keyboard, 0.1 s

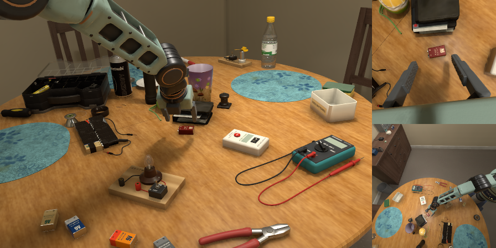R -40 430 868, 8 85 52, 99 0 -15, 67. Camera 1244, -3 46 89, 100 6 0

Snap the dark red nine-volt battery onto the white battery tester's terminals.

> d1 f1
